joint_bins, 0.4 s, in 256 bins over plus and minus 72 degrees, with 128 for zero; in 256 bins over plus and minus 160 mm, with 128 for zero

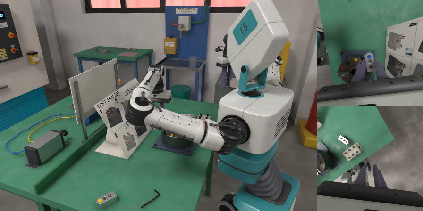R joints 133 67 -94 113 121 -115 75, 329 -316 227, 0 0 -100, -38 -92 0, 24. L joints 113 38 -93 100 110 -99 1, 438 165 142, -1 1 -100, 88 47 0, 31. Torso joints 279. Base. Camera -234 885 697, 61 -67 -42, -74 -67 -2

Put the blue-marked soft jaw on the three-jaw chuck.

128 128 128 128 128 128 128 48 129 101 128 116 132 133 172 0 128 128 128 128
